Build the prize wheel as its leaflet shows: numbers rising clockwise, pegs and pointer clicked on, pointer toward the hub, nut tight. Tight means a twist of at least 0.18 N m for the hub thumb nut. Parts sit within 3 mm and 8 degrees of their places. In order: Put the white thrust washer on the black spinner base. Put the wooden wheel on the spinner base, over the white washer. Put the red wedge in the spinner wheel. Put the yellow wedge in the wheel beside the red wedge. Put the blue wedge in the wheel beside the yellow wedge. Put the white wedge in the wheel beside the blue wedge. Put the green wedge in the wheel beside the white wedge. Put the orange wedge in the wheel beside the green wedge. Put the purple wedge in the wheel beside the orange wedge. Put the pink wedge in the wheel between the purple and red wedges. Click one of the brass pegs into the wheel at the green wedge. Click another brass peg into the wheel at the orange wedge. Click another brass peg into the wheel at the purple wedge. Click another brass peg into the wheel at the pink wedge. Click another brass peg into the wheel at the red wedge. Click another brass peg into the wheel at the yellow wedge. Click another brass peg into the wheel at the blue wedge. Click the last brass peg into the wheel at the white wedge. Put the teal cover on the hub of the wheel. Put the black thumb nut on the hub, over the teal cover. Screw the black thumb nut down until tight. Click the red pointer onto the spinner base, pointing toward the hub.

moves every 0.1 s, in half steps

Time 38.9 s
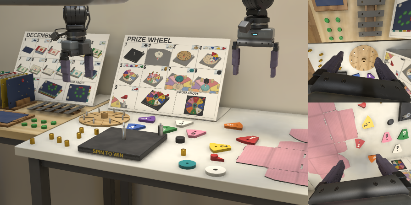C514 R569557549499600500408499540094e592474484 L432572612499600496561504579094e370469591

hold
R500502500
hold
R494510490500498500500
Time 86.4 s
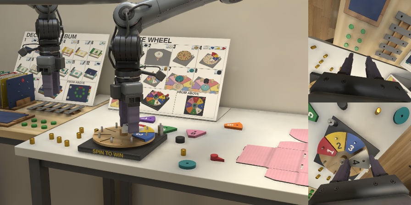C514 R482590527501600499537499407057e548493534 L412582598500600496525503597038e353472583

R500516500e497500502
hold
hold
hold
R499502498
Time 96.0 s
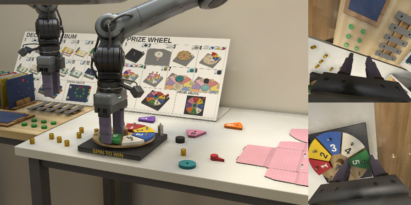C514 R471596526500600499460499409057e535496538 L412582598500600497525503597038e353472583

hold
hold
R500506500
R500510500500500500514
R500506500500500500509
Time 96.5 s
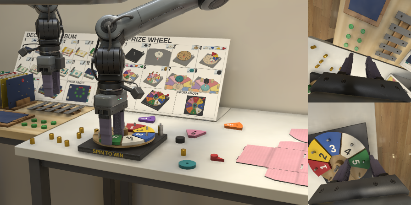C514 R471597526500600499460499409057e535497538 L412582598500600497525503597038e353472583

R500502500
hold
hold
hold
R500494500
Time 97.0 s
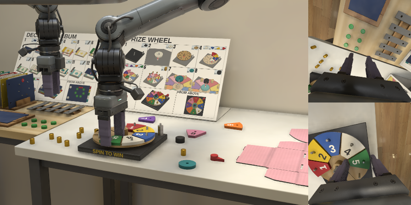C514 R471597526500600499460499409066e535497538 L412582598500600497525503597038e353472583

R498470501
R499444503
R507436505500504500505e513456511
R520444512500508500500e519440513
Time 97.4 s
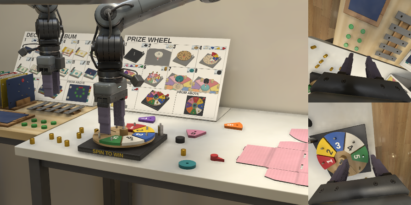C514 R471587526500600499458499409066e537491540 L412582598500600497525503597038e353471583

R550466527500516500500e542438502
R579488543500526500497e572454480
R600496559498536501500e596474458
R614498572498544501500e606488440
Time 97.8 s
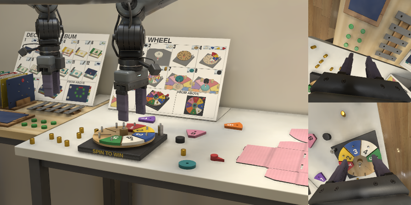C514 R487582535500600499442499419071e551480536 L412582598500600497525503597038e353471583

R622500574500548500500e597488436
R625504572500550500500e580484439
R626502574500552500500e564482446
R624500575500552500500
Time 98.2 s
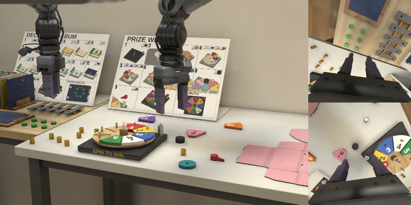C514 R514583551499600499415499447068e570477522 L412582598500600497525503597038e353471583

R622498574502550499500
R621502572502550499500
R620518575500550500500e507504492
R618534571500546500500
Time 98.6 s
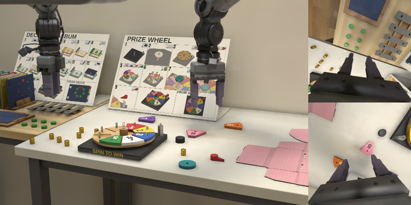C514 R541584567499600499401498484068e575476516 L412582598500600497525503597038e353471583

R604550563502538499500
R587562550501530497500
R554552531501520497500
R526534518502510499500
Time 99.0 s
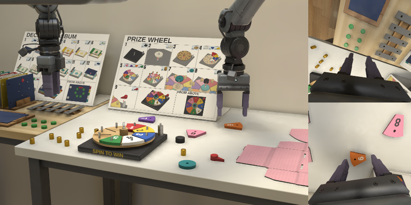C514 R560595578499600499400499508068e571484520 L412582599500600497525503597038e353471583

R509518509
hold
hold
hold
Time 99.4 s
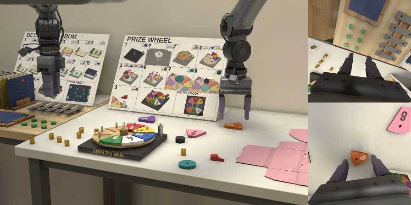C514 R562598579499600500400499509068e569486520 L412582598500600497525503597038e353471583

R498526501
R498548501500498500500
R496538500
R498514501
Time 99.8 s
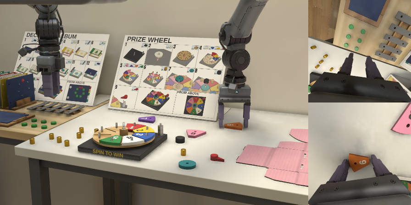C514 R561605579499600500400499508068e566491522 L412582598500600497525503597038e353471583

hold
hold
R499502498500500500460
R500502500500500500460
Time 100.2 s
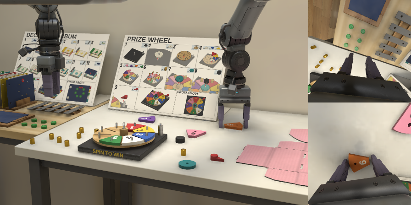C514 R561605580499600500400499508068e566491522 L412582598500600497525503597038e353471583

R500500500500500500460
hold
R500500500500500500460
R500500500500500500490
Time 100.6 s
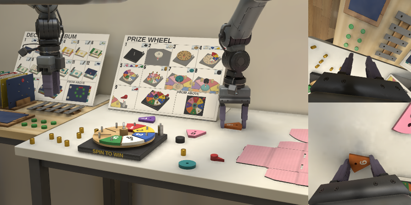C514 R561605580499600500400499508057e566491522 L412582598500600497525503597038e353471583

R500500500500500500490
R500500500500500500490
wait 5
R490468494500486500500e515470498
R474438487500468500500
R454424480500440500500
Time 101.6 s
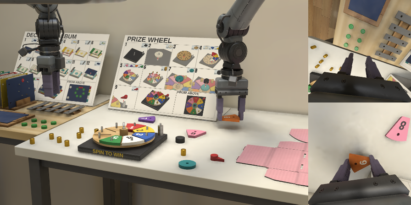C514 R557596578499600500400499490057e569485521 L412582599500600497525503597038e353471583

R429426467498414501500
R407436456498398501500e508436507
R392452451500390500500e494444517
R385474446500388500500e481464524
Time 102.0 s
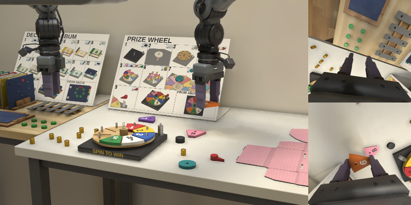C514 R537583569500600500438500422057e572471521 L412582598500600497525503597038e353472583

R382492445498388501500e467480535
R382500445498386501500
R382500445500386500500e452504541
R382500445500388500500e444512543
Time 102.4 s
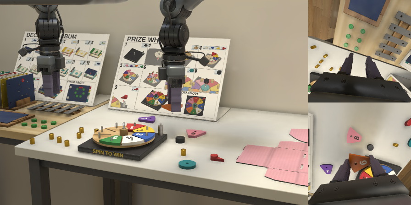C514 R510583557500600499521499402057e563469529 L412582599500600497525503597038e353472583

R382502445500388500500e425504551
R385504446500386500500e411494554
R387502446498388501500
R388500448498388501500
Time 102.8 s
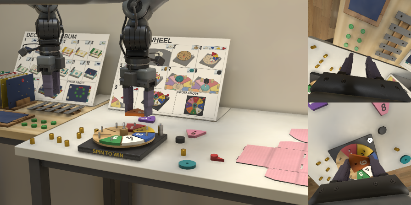C514 R484584546501600499589499454057e545469540 L412582599500600497525503597038e353471583

R392500451500388500500
R407500456501396502500e408508524
R427502463501412502500e440528511
R452516476500438500500e469550502
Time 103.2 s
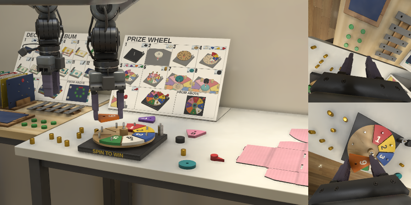C514 R464584536501600501597499525057e525471546 L412582598500600497525503597038e353472583

R471532489500464500500e484558495
R486536496500484500500e496552493
R497528499e503536494
R500516500
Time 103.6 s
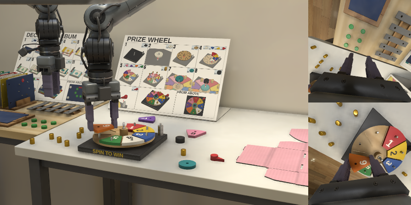C514 R461591536501600500593499536057e523482545 L412582598500600497525503597038e353472583

R501504502
hold
hold
R500504500
R500508500
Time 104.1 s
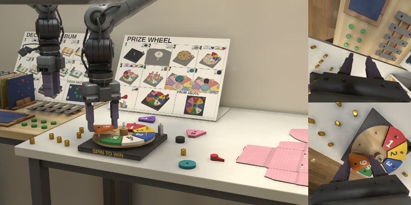C514 R461592536501600501593499536057e523483545 L412582598500600497525503597038e353471583

R502510499e504516495
R502514499e509524492
R500516500e509526492
R500514500e505524493
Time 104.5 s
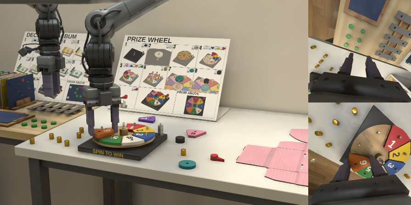C514 R461595536501600501593499536057e525487544 L412582598500600497525503597038e353471583

R500508500
hold
hold
hold
R500504500
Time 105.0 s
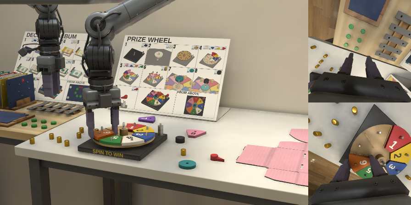C514 R461596536501600501593499536057e525489543 L412582598500600497525503597038e353471583

R502508499500500500514
R502508499500500500509
hold
hold
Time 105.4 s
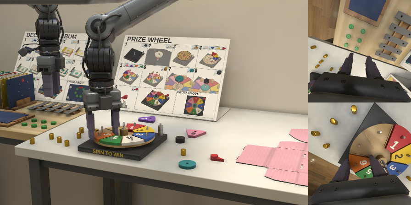C514 R462597536501600501593499536065e525490543 L412582598500600497525503597038e353471583

hold
hold
R500494500
R500470500
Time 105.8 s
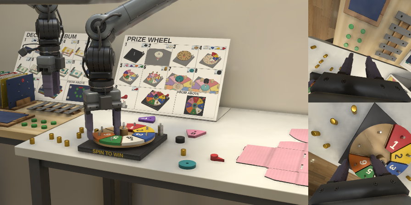C514 R462597536501600501593499536066e525490543 L412582598500600497525503597038e353471583

R499444503500502500500
R500438504500510500500
R503446510500524500505
R511468524498556501500
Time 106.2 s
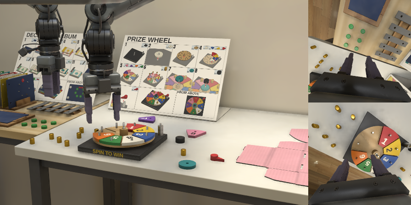C514 R462584537501600501596499527066e528483544 L412582598500600497525503597038e353471583

R519490542498586501500
R526500559500602500500
R532502574499610498497e527504492
R536500581499614498500e521484497
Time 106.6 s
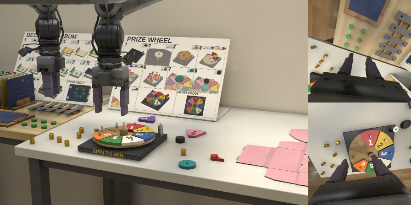C514 R468583549501600499589499454071e535485542 L412582598500600497525503597038e353471583

R538496584502614499500e519490496
R537498582502612499507e518508492
R534500582500612500500e511518491
R535500583500614500500e503510496
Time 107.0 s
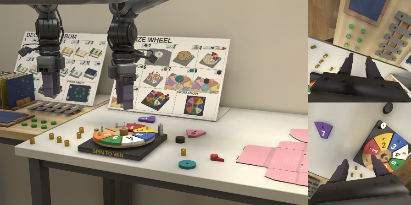C514 R477583567500600499521499402068e538485541 L412582598500600497525503597038e353471583

R537500582500614500500e495496503
R537500582502614499500e489502504
R535504583502612499500e482518501
R534518582500612500500e470528501
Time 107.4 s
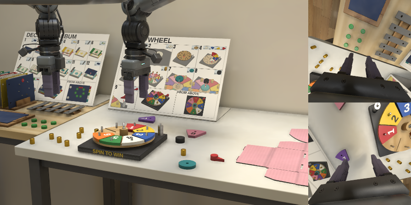C514 R486583585499600499438499422068e536487541 L412582598500600497525503597038e353471583

R533534575500612500500e455530505
R528552562502606499500
R521560546502596499500
R513550527502568499500
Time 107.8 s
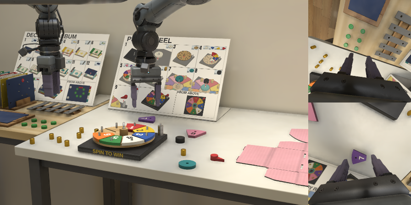C514 R491593598499600499400499492068e524495541 L412582599500600497525503597038e353471583

R506532515502536499500
R504516507502514499500
R501506502
hold
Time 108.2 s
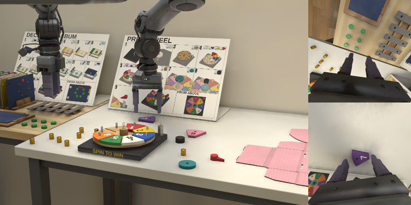C514 R492598600499600500400499509068e519498541 L412582598500600497525503597038e353471583

hold
R496526500
R493548499500498500500
R494538497
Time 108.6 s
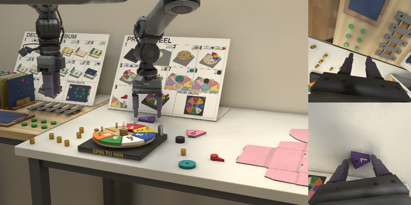C514 R491603600499600500400499508068e514500540 L412582598500600497525503597038e353471583

R500514500
R503504501
hold
hold
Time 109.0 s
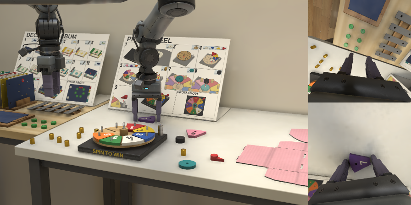C514 R491605600499600500400499508068e513501540 L412582598500600497525503597038e353471583

R500500500500500500460
R501500502500500500460
R500500500500500500460
R500500500500500500460
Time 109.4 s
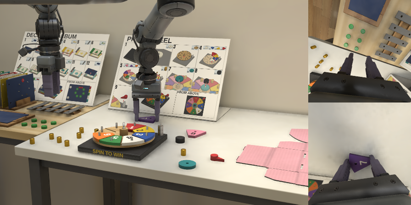C514 R491605600499600500400499508057e512501540 L412582598500600497525503597038e353471583

R500500500500500500490
R500500500500500500490
R500500500500500500490
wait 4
R494470490500476500500
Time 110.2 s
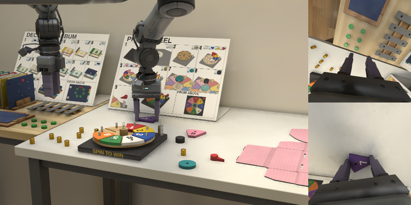C514 R491605600499600500400499508057e512501540 L412582598500600497525503597038e353471583

R487440477500448500500
R486428462500422500500e583468501
R476432445498402501500
R463456427498392501500
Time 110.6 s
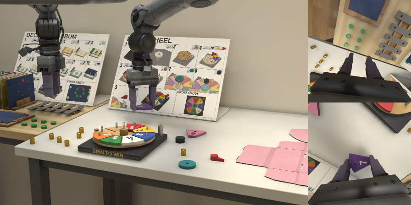C514 R488591592499600500412499453057e530495540 L412582598500600497525503597038e353471583

R455486413499388498500
R450500402499386498500
R449500400498386501500e509482504
R449498405498386501500e498478508
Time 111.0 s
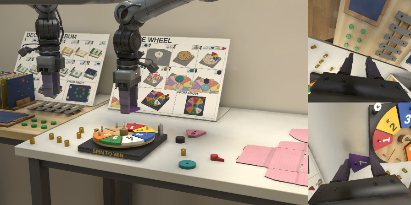C514 R478589572500600500480500402057e535491540 L412582598500600496525503597038e353472583

R450500407498388501500e485480511
R450502411500388500500
R458502418500388500500
R468500435500394500500
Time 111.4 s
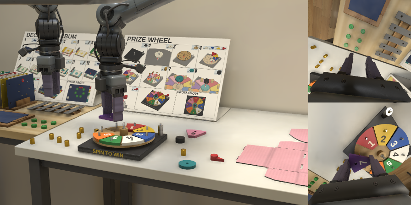C514 R467589553501600500562499422057e531487542 L412582598500600497525503597038e353471583

R477500455500408500500e479492507
R486508476500440500500e485504502
R496520489497474499500
R501516497498492501500
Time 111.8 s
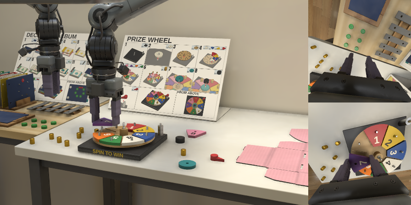C514 R463591547501600500591499459057e527487543 L412582598500600497525503597038e353471583

hold
hold
hold
R500500500500502500500
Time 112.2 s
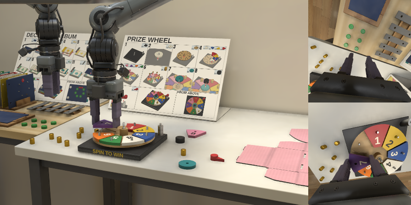C514 R463592547500600500592499460057e528487543 L412582598500600497525503597038e353471583

R500502500
R500508500500502500500
R500512500
R500514500
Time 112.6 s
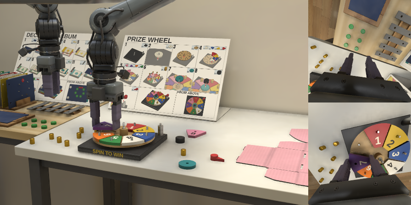C514 R463594547500600499591499459057e527488543 L412582598500600497525503597038e353471583

R500514500
R500510500
hold
hold
hold
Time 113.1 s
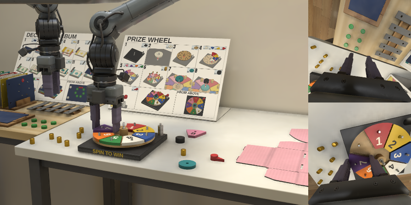C514 R463596547501600500591499459057e527490542 L412582598500600497525503597038e353471583

R500504500
R500510500500500500514
R500508500500500500509
hold
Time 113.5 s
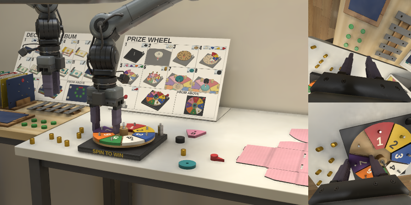C514 R463597547501600499591499459057e527491542 L412582598500600497525503597038e353471583

hold
hold
hold
R498494501
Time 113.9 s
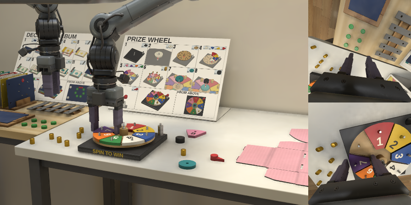C514 R463597547501600500591499459066e527491542 L412582598500600497525503597038e353471583

R499468503
R501442502
R505436502499502498505
R510446501499508498500
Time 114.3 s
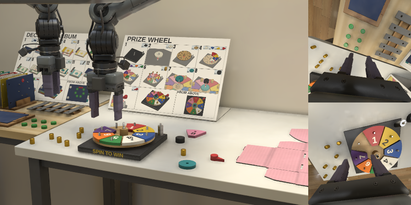C514 R464585547501600500590499457066e529485543 L412582598500600497525503597038e353471583

R533468506500522500500
R562488513500538500500
R595498522500560500497e583494472
R618502530500580500500e605492457
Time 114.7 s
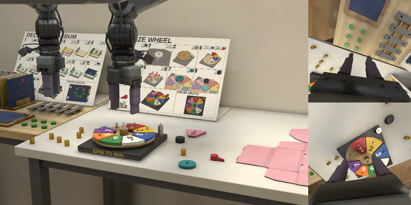C514 R481582551501600500568499427071e542482540 L412582598500600497525503597038e353471583

R633502533500590500500
R637504536500594500500
R638520537500596500500
R633538537500590500500
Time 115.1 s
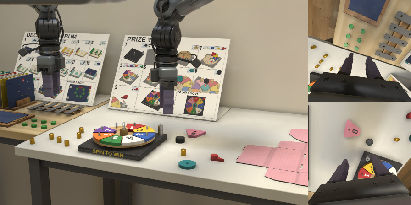C514 R512585558500600499502499400068e565482526 L412582598500600497525503597038e353471583

R613552530500574500500
R588558522500558500500e524524468
R555548513500536500500
R527532508502518499500
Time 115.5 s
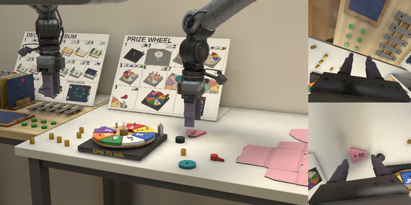C514 R529596562499600499465499406068e571488518 L412582598500600497525503597038e353472583

R510516501
R503504501500502500500
hold
R498500501
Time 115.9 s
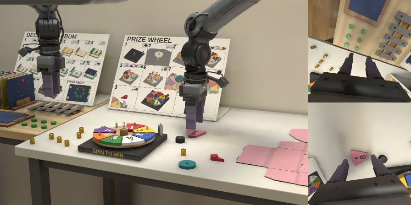C514 R530598562499600499463499407068e571489517 L412582599500600497525503597038e353472583

hold
hold
R500524500500498500500
R499546498500496500500
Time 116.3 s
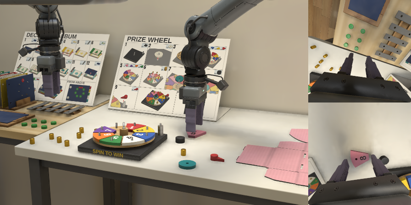C514 R529601562499600499464499407068e571490518 L412582599500600497525503597038e353472583

R498536497
R500514500
hold
hold
